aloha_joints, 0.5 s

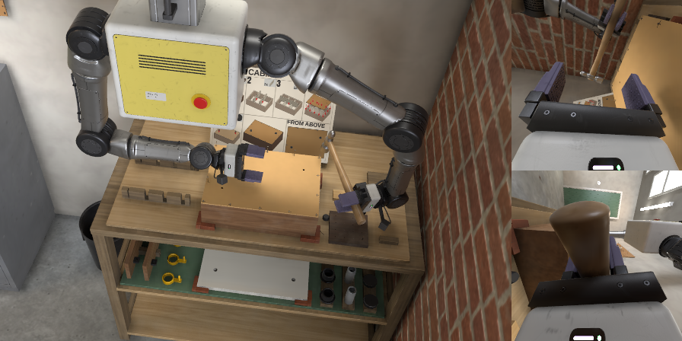R joints -32 70 -44 73 -37 100 84, -26 -468 178, -41 91 4, -24 -15 96, 32. L joints 3 13 -92 104 35 -2 58, 38 -211 232, -6 -100 0, 0 0 -100, 94. Torso joints 528. Base. Camera -1106 -267 1416, 69 4 -73, 11 -99 5
[0.052, 0.221, -1.606, 1.824, 0.607, -0.038, 1.012, 1.00, -0.550, 1.230, -0.762, 1.277, -0.652, 1.744, 1.470, 0.34, 0.528, 0.000, 0.000, 0.000]

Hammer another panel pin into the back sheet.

[0.053, 0.219, -1.605, 1.823, 0.607, -0.039, 1.012, 1.00, -0.748, 1.539, -0.710, 1.658, -0.411, 1.766, 0.997, 0.01, 0.528, 0.000, 0.000, 0.000]
